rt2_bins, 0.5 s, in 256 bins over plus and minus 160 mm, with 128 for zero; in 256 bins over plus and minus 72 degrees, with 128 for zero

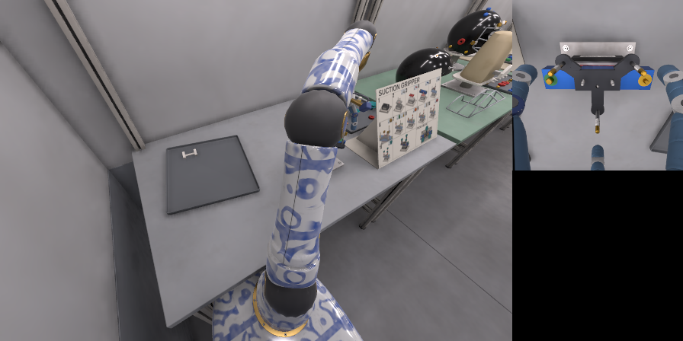R 361 -380 183, 1 -1 -100, 50 87 0, 142, tips 0 -82 146, 71 41 146, -71 41 147. Base. Head -30 47. Camera 9 111 554, 59 -34 -73, -50 -87 0

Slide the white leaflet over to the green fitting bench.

0 129 127 144 128 128 128 29 128 139 128 120 123 128 136 123 127 128 128 128 128 128
